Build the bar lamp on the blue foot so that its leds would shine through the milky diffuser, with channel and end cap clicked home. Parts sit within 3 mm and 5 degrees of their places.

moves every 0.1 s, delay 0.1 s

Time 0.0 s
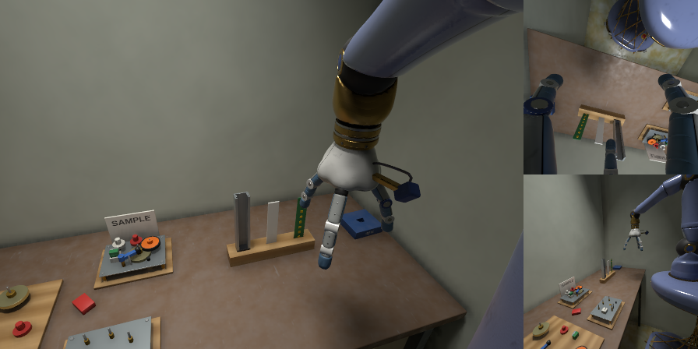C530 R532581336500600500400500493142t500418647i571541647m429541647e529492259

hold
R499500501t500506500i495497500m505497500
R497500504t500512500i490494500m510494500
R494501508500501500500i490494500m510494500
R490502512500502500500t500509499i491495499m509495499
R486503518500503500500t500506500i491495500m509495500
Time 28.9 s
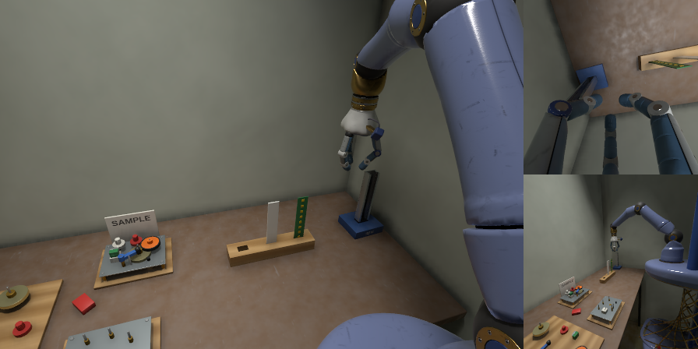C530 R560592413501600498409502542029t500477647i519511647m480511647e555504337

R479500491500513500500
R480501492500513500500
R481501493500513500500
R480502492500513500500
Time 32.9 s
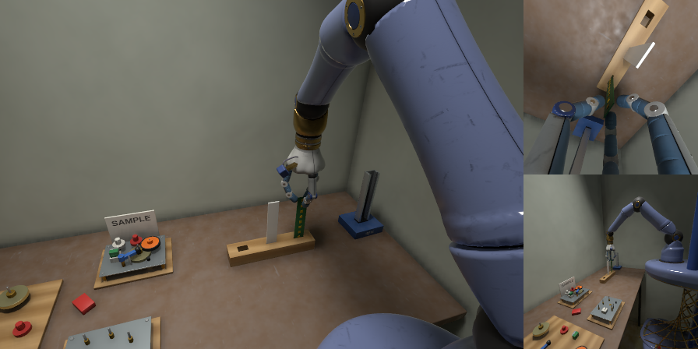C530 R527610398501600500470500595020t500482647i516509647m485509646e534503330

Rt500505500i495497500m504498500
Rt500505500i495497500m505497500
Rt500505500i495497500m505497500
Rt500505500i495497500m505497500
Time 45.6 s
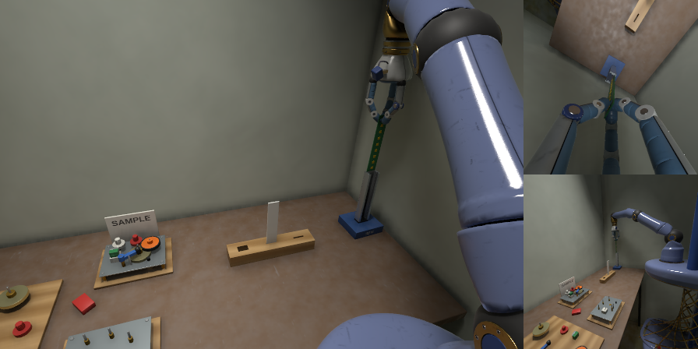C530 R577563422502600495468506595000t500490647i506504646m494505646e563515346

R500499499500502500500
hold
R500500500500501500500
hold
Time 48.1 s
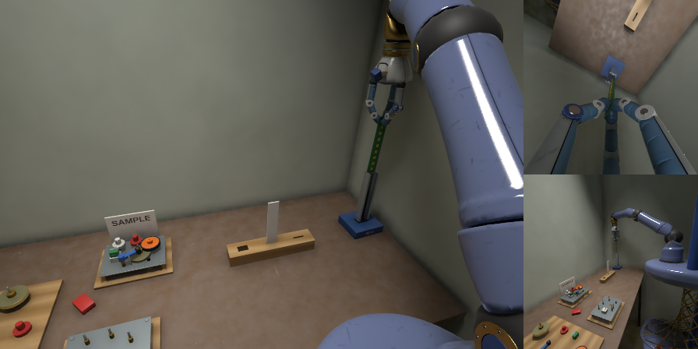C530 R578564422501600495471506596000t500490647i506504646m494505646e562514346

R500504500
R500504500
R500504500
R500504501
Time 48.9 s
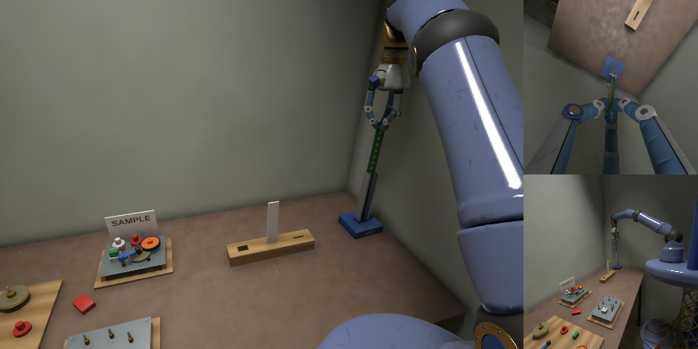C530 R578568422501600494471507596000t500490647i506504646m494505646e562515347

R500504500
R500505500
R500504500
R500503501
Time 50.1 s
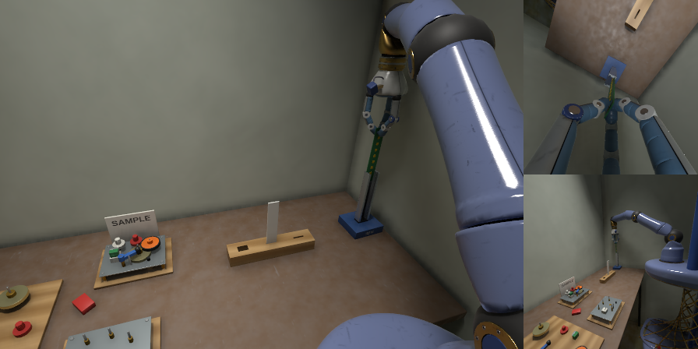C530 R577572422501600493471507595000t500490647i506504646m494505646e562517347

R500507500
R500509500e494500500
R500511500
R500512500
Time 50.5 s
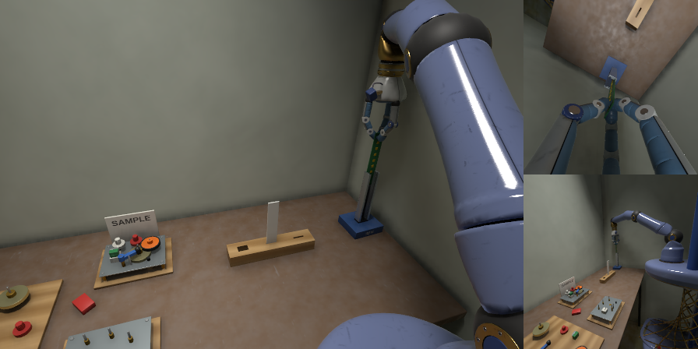C530 R577576422501600493471507595000t500490647i506504646m494505646e560516347

R500512500
R500512500
R500512500
R500512500
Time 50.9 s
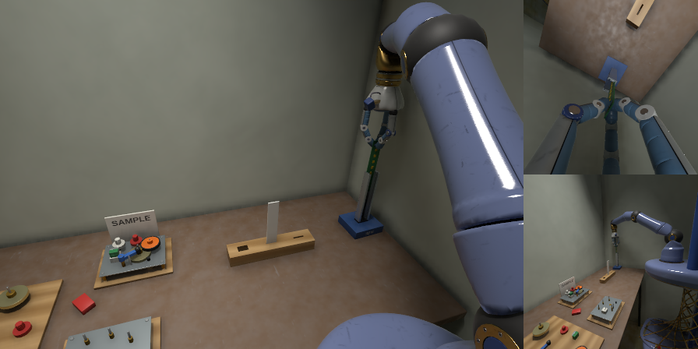C530 R578581422501600493471507595000t500490647i506504646m494505646e559517347

R500512500
R500512500
R500512499t500513493i487490490m512493492
R500511500
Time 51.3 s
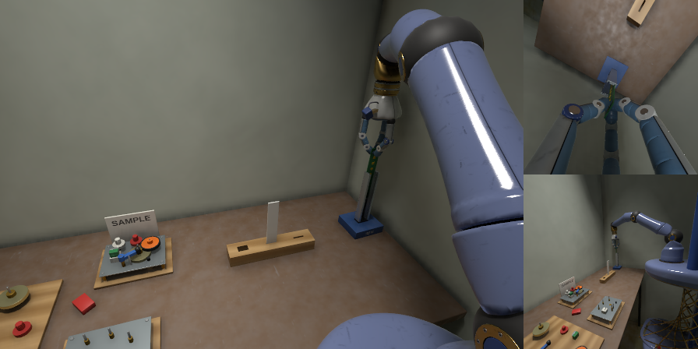C530 R578587422501600493471508595000t500490647i506504646m494505646e559517348

R500512500
R500512500
R500512500
R500512500
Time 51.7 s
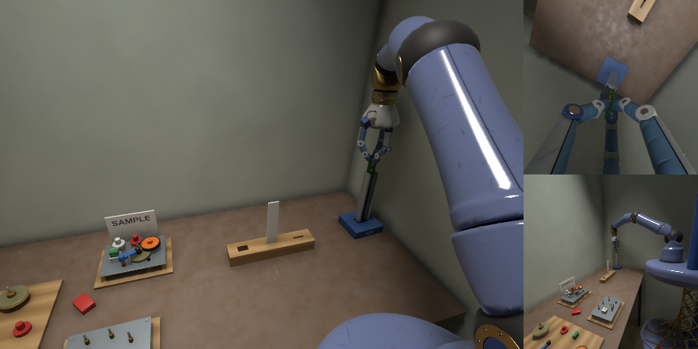C530 R577592422501600493471508595000t500490647i506504646m495505646e558518348

R500511500
R500510499
R500508500
R500506500
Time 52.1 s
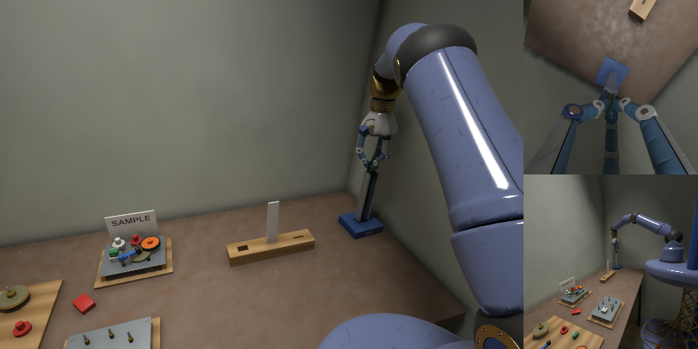C530 R577597422501600493471507595000t500490647i506504646m495505646e558519349

R500504500
R500502500
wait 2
Rt500506497i493495496m506496496
Rt500501500i499500500m500500501
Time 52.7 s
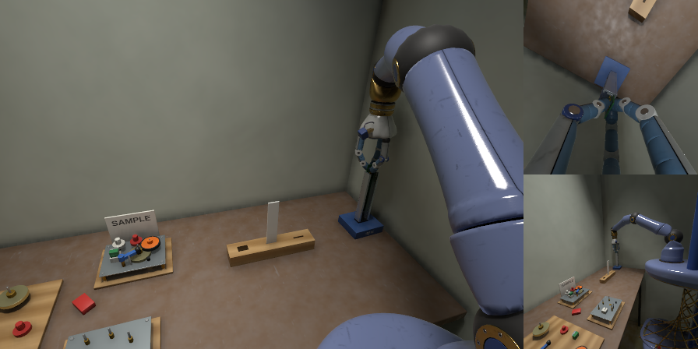C530 R577599422501600493471507595000t500490647i506504646m495505646e558520349

Rt500499500i501500500m499500500
Rt500499500i502501500m499501500
Rt500498499m498501499
Rt500498499i503501500m497502500
Rt500492499i508505500m492504500
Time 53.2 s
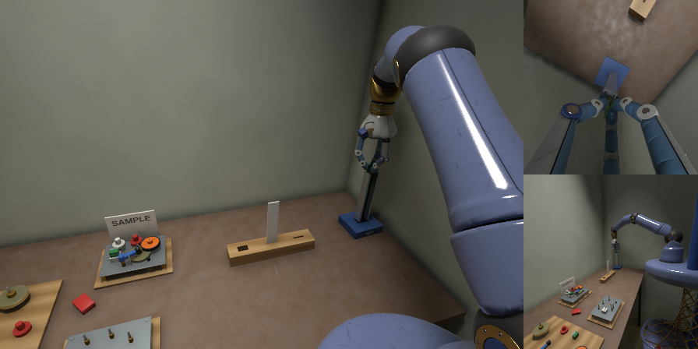C530 R577599422501600493471507595004t500488647i507505646m493505646e558520349

Rt500489500i514508501m488506501
Rt500491500i515509501m487506501
Ri510506500m488506501
Rt500499500i503501500m495502501
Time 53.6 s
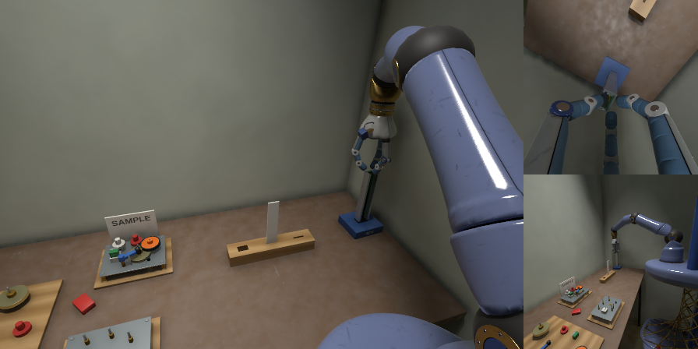C530 R577599422501600493471507595026t500478647i518511646m484510646e558520349

Ri499499500m499500500
Rm502499500
hold
hold
hold
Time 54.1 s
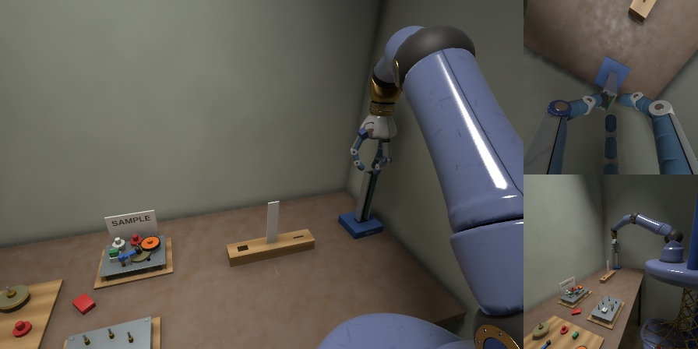C530 R577599422501600493471507595031t500477647i520512646m480512646e558520349

R500499500
R500498500
R500497500
R500495500
R500494499
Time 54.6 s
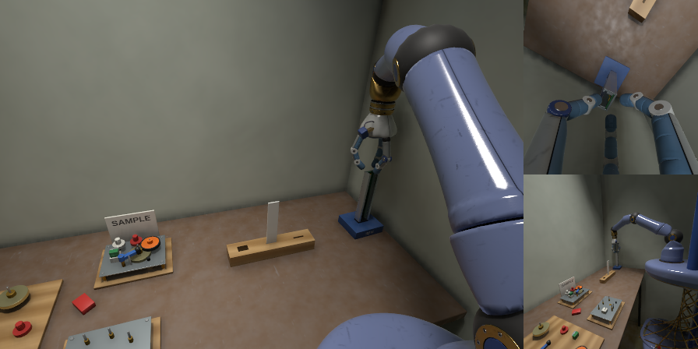C530 R577598422501600493471507595031t500477647i520512646m480512646e558520349

R500494499
R500495500
R500496500
R500497500
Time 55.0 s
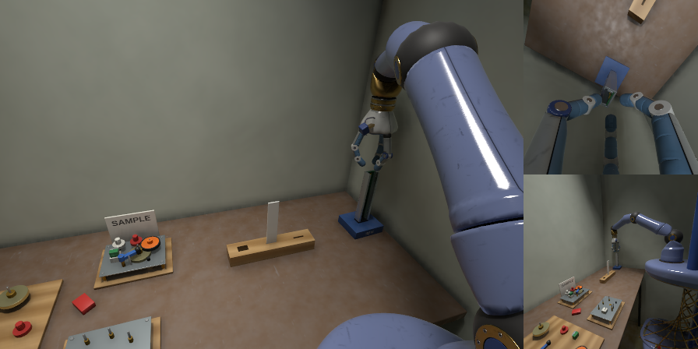C530 R577595422501600493471507595031t500477647i520512646m480512646e558519349

hold
hold
hold
R498499499t500502500i499500500m501499500
R495499497t500505498i495497498m505497498
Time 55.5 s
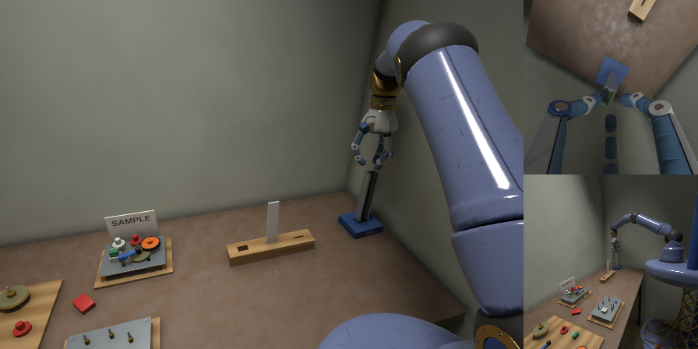C530 R577595422501600493471507595031t500477647i520512646m480512646e558519349

R490497496t500502500i499499500m501499500
R485495495501500500500t500503499i497498499m503498499
R480495492t500505498i494496497m506496497
R475496489t500499500i500500501m499500501
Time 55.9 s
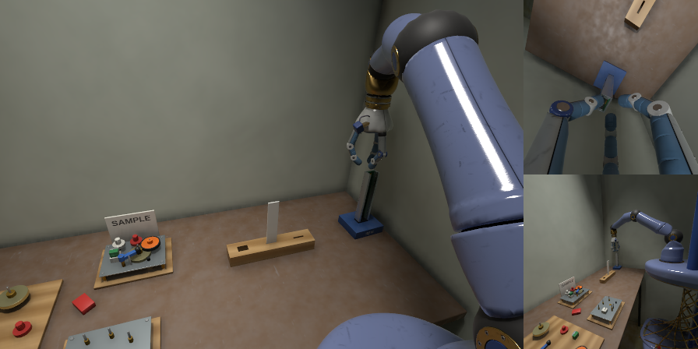C530 R572594420501600494471507596024t500480646i518510646m483510646e556516347

R469498487500500500500
R465499486501500500500
R464499485
R465500485501500501500
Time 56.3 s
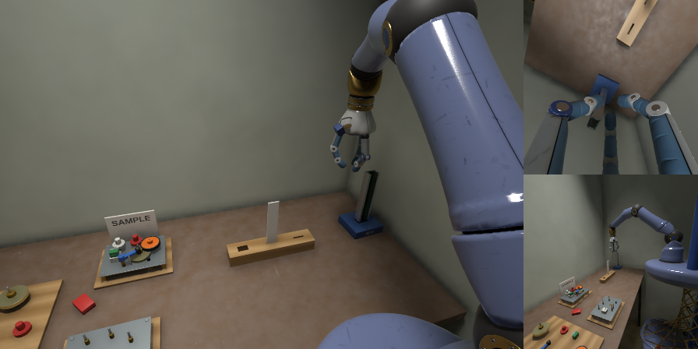C530 R558593414502600495471505596025t500479646i518510646m482510646e549509340

R465500486
R464500486e481492487
R464500486500500500500
R464500487501500500500
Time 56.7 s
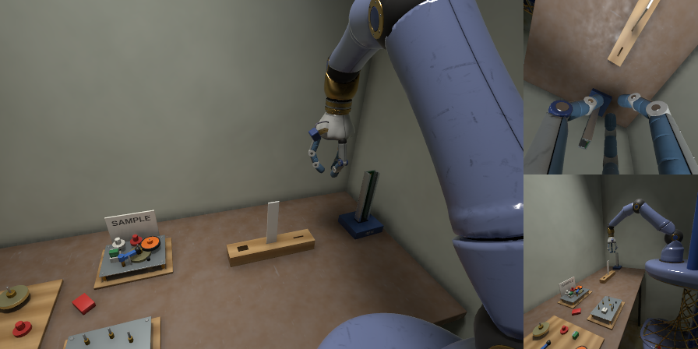C530 R543593407501600496471504596025t500479646i518510647m482510647e541503334

R465500486
R465500486
R465500486501499501500
R464500486
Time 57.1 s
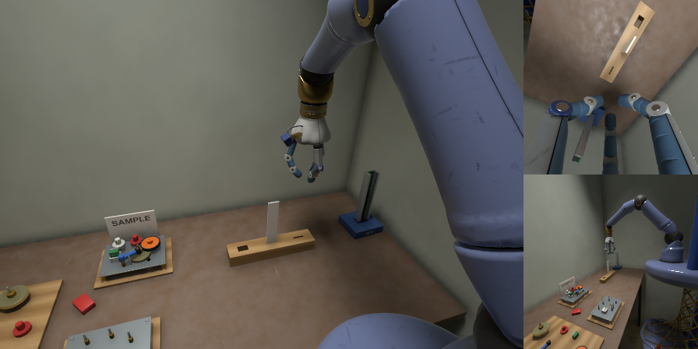C530 R527593401501600497471503596025t500479646i518510647m482510647e535500328

R465500486
R466503486500500500500
R471509488501500500500
R478514491
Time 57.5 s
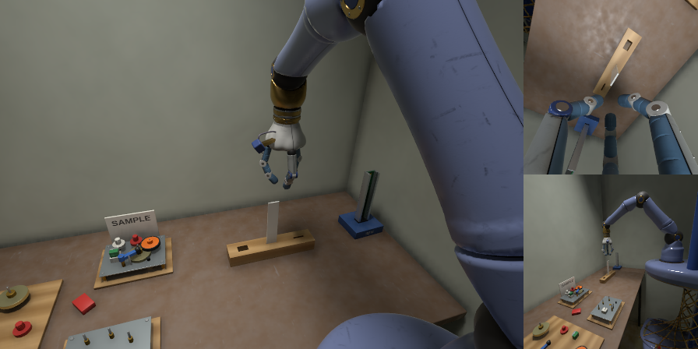C530 R512594394501600499470501596025t500479646i518510647m482510647e530499323

R489516495
R497516499
R500512500
R501508500
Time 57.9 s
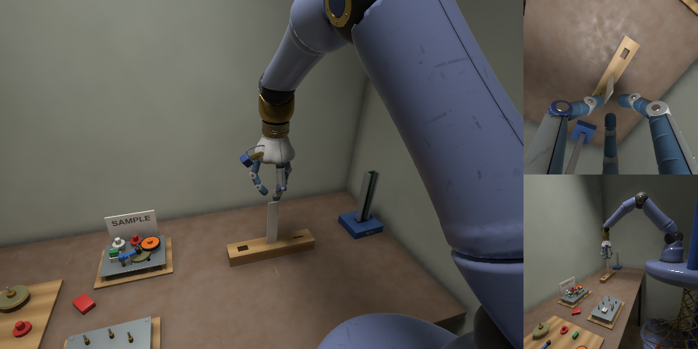C530 R508601392501600499471501596025t500479646i518510647m482510647e527500323

R501507500
R500507499
R500508499
R500508500501500500500
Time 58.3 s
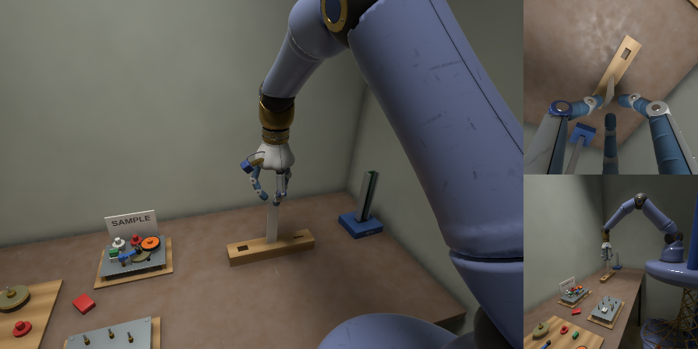C530 R508605392501600499470501596025t500479646i518510647m482510647e526501324

R500508500
R500507500
R500506500
R500505500
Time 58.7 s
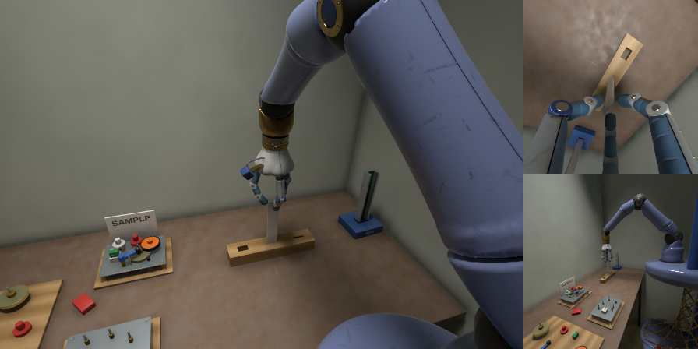C530 R508608392501600500470500596025t500479646i518510647m482510647e526503325

R500504500
hold
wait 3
Rt500502500i498499500m503499500
Rt500504500i496498500m504498500
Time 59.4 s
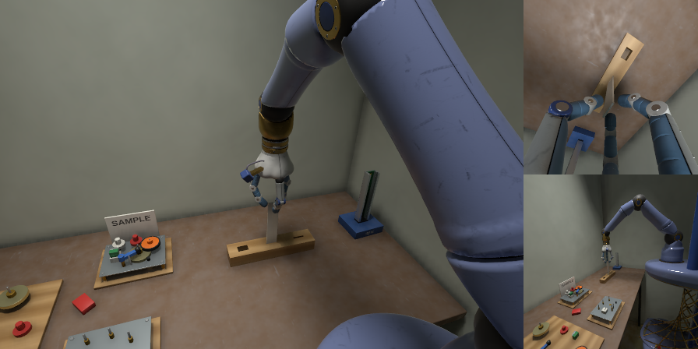C530 R508610392501600500470500596025t500479646i518510647m482510647e525503325

Rm505498500
Rt500504501i495498500m505497500
Rt500504501i495497500m505497500
Rt500504500m505497500
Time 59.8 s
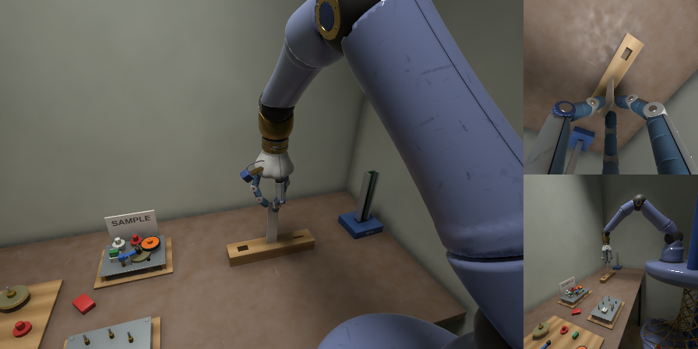C530 R508610392501600500470500596017t500483646i514508647m486508647e525503325

Rt500506500i495497500m505497500
Rt500506500i495497500m505497500
Rt500505500i495497500m505497500
Rt500500499i495497499m501499499
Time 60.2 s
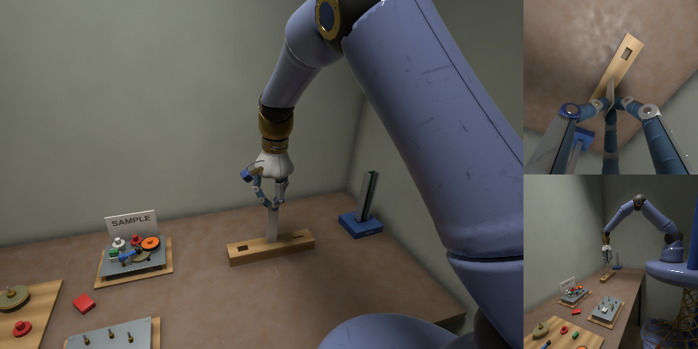C530 R508610392501600500470500596006t500488647i509506647m491505647e525503325

Rt500504498i496497497m504497497
Rt500509496i492494494m509494494
Rt500514493i488492491m514491491
hold
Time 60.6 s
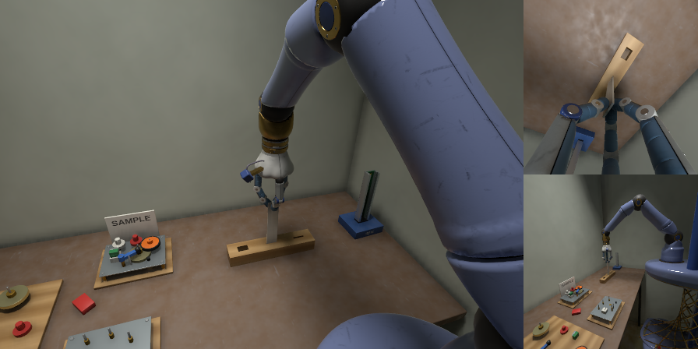C530 R508610392501600500470500596002t500489647i507504647m493505647e525503325

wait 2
Rt500511494i489491492
R501498500
R501495500
R500493500
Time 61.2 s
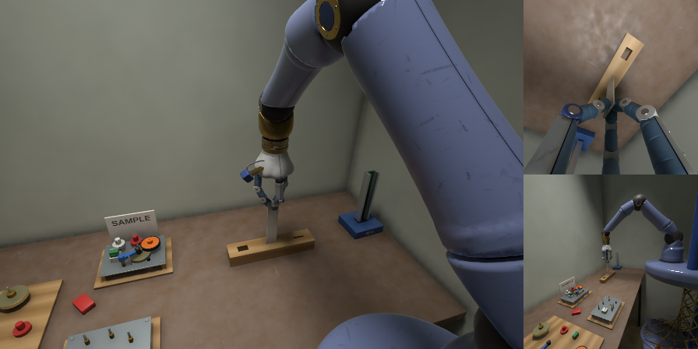C530 R508609392501600500470500596000t500490647i506504646m494504646e525503325

R500492500
R500491500
R500490501m512490492
R500490501
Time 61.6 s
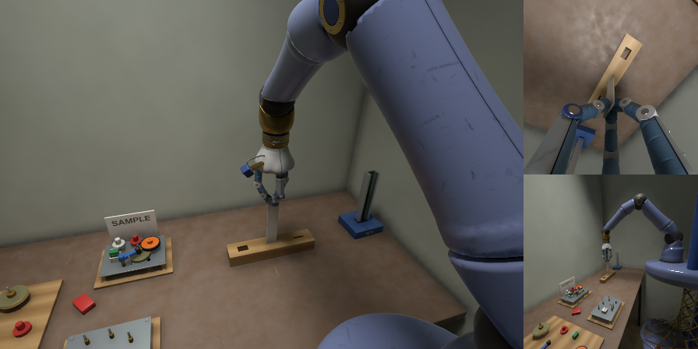C530 R508606392500600500471500596000t500490647i506504646m494504646e526502324

R500490500
R500490500
R500490500
R500491500
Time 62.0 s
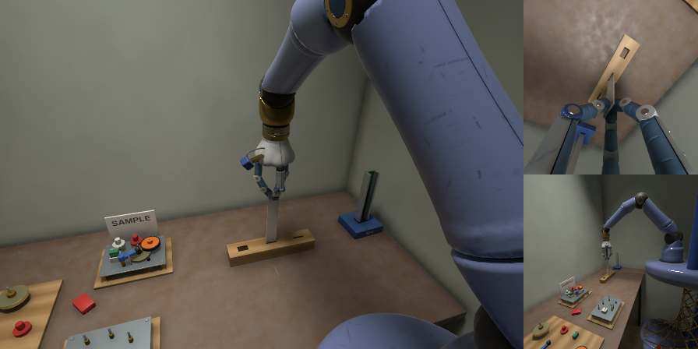C530 R508602392500600500471500596000t500490647i506504646m494504646e527500323

R500492500
R499493500
R499494500
R500496500
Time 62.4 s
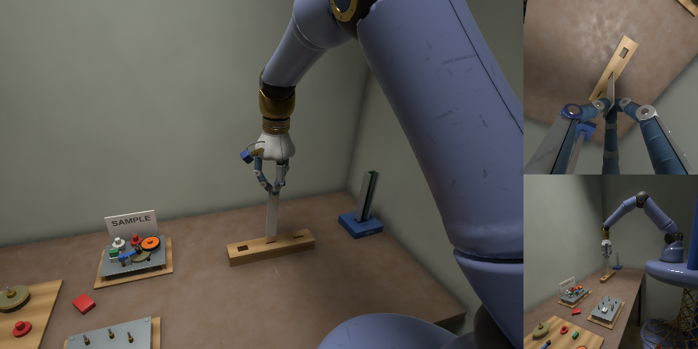C530 R508598392500600500471500596000t500490647i506504646m494504646e528499322

Rt500512494i490491493m511490492
hold
hold
R501499500
R501497501
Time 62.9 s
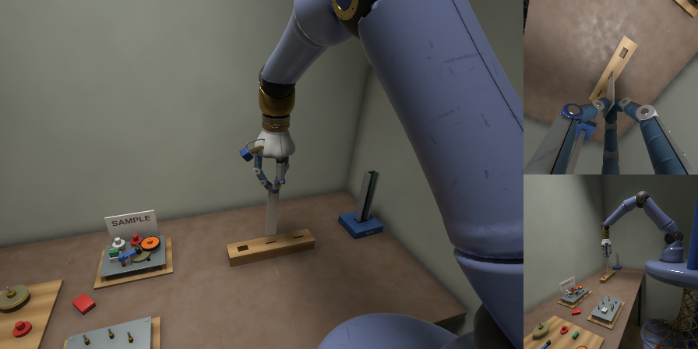C530 R508597392501600500471500596000t500490647i506504646m494504646e528499322

R502493501
R504490502e500499497
R506486502
R506483502499499500500
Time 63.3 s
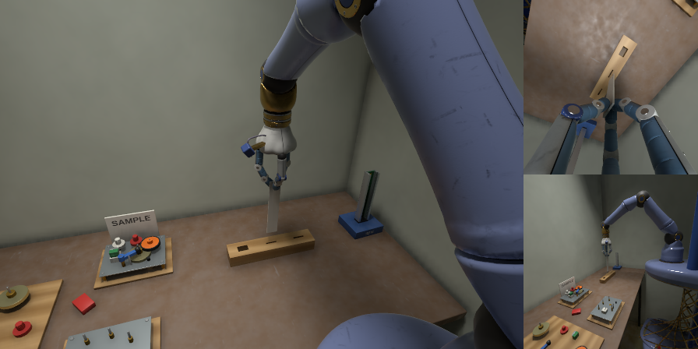C530 R509594393501600500470500596000t500490647i506504646m494504646e528499321

R507480502
R508477503
R510473503
R511470504
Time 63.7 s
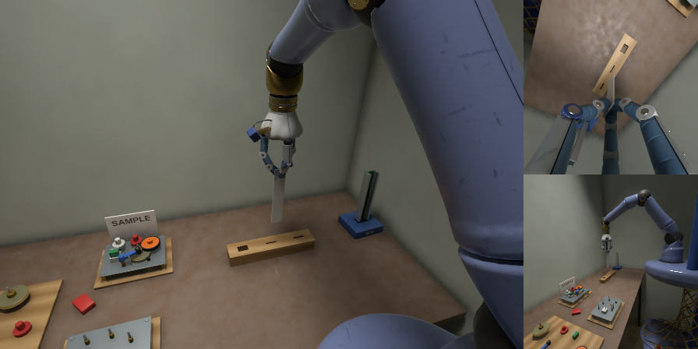C530 R512586394500600499470501595000t500490647i506504646m494504646e531497320

R512470505500499499500t500513493m510489492
R512470505
R513471505t500512494i487492492m513492491
R516473506499500500500
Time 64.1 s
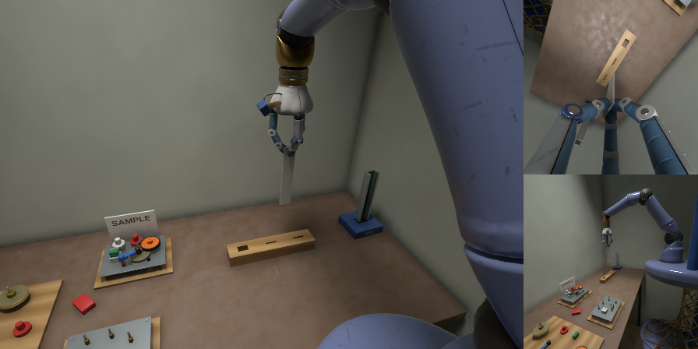C530 R517572396501600500469501595000t500490647i506504646m494504646e534494318

R520475508
R524478509499499499500
R527482509
R528486509
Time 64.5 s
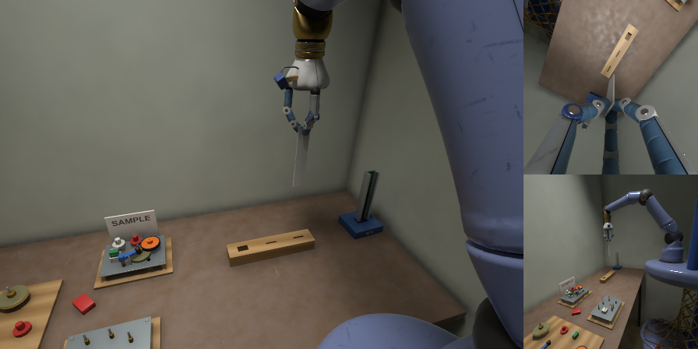C530 R525561400501600499468502595000t500490647i506504646m494504646e538494320

R529492510
R531495510
R532497511
R532499511500499499500
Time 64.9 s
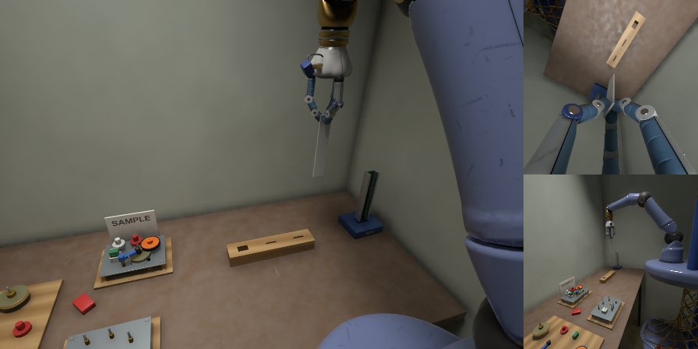C530 R538557404502600498468502595000t500490647i506504646m494504646e543495324

R531500510
R531500510
R531500510
R531500510499499500500
